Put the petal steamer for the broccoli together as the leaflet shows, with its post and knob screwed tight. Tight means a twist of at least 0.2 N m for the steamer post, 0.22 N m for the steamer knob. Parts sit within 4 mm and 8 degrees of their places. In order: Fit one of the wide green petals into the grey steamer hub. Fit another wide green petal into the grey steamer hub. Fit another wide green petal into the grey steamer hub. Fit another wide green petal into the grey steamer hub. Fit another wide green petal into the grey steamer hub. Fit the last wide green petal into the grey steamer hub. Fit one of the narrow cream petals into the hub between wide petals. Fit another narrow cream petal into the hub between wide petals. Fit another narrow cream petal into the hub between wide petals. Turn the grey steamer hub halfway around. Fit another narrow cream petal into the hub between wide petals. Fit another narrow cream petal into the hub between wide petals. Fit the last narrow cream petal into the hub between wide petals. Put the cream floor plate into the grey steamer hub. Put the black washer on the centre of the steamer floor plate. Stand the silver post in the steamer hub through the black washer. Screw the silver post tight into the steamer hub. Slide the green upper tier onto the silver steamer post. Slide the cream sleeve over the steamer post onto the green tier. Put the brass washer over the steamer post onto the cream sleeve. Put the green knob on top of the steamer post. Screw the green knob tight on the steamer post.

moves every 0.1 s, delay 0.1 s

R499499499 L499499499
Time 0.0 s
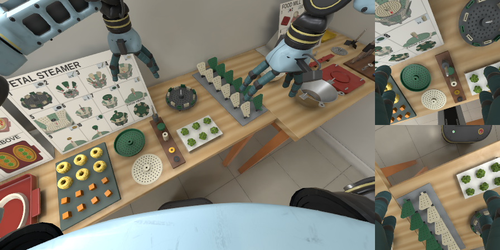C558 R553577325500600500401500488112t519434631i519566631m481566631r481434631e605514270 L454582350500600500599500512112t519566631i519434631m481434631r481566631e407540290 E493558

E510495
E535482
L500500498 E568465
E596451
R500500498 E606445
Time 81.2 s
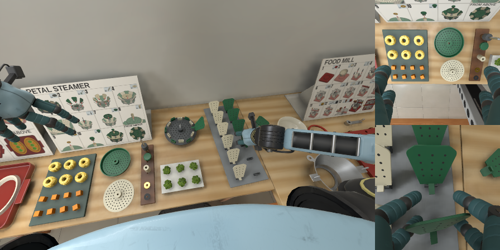C558 R566644327505587549598486514038t518473631i519527631m481527631r481472631e622561266 L409579298500600500599500515112t519566631i519434631m481434631r481566631e372545234 E491557

hold
R500500500500500499500
R500500500500501497500
R500500500500501496500
R500500500500502495500
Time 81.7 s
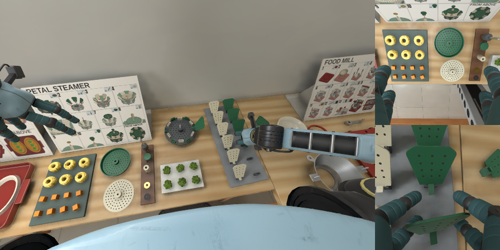C558 R566645328507587549598485514038t518473631i519527631m481527631r481472631e621561267 L409579298500600500599500515112t519566631i519434631m481434631r481566631e372545234 E491557

R500500500500502495500
R501500500500502495500
R501501500500502496500
R501501499499502496500
R501501499499502496500
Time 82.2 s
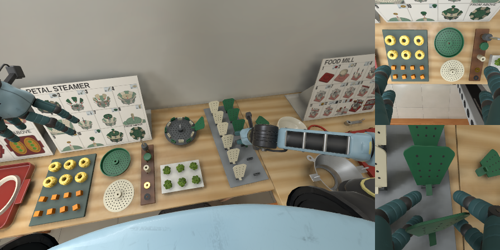C558 R566645328514586548597478511038t518473631i519527631m481527631r481472631e620564269 L409579298500600500599500515112t519566631i519434631m481434631r481566631e372545234 E491557

R500500499500502496500
R500500500500501497500
hold
hold
hold
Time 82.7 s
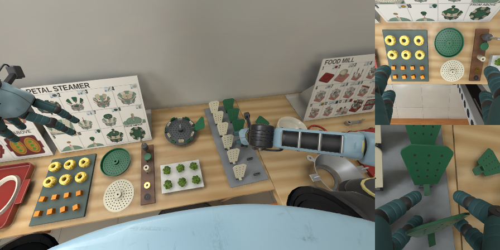C558 R566645328518586548596474510038t518473631i519527631m481527631r481472631e619566271 L409579298500600500599500515112t519566631i519434631m481434631r481566631e372545234 E491557

R500500499500500501500
R500500498500499502500
R500499498499498504500
R500499498499497506500
R500499499499497507500
R500499499498497507500
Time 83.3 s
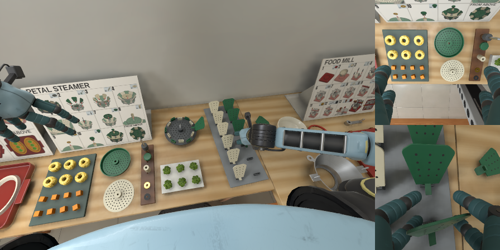C558 R566645328514587547597478512039t518473631i519527631m481527631r481472631e620564269 L409579298500600500599500515112t519566631i519434631m481434631r481566631e372545234 E491557

R500499499498497507500
R500498499498497507500
R500499498499497507500
R500499498499497507500
R500499498499497507500
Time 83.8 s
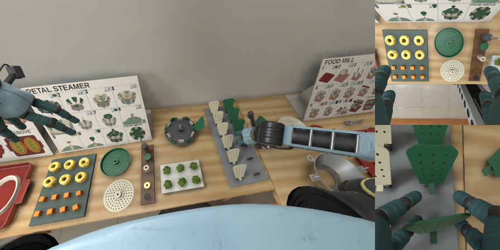C558 R566645328504589545598488516039t518473631i519527631m481527631r481472631e622561266 L409579298500600500599500515112t519566631i519434631m481434631r481566631e372545234 E491557

R500499498498497507500
R500499499498496507500
R500499499498497507500
R500498499499497507500
R500498498499497507500
